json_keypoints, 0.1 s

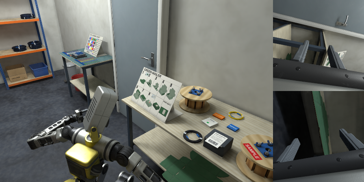R 213 -450 326, 97 -15 -17, 17 -2 99, 105. L 419 394 684, 91 -41 0, 0 0 100, 50. Base. Camera -616 -690 1620, 77 45 -46, 49 -87 -2
{"right": {"points": [95.8, -431.9, 346.9, 202.1, -448.0, 264.9, 223.3, -451.1, 387.6]}, "left": {"points": [308.9, 442.8, 684.0, 418.7, 394.1, 718.7, 418.6, 394.2, 648.9]}, "base": [0.0, 0.0, 0.000]}

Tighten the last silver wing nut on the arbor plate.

{"right": {"points": [97.3, -431.4, 346.7, 203.7, -447.6, 264.8, 224.7, -450.6, 387.6]}}
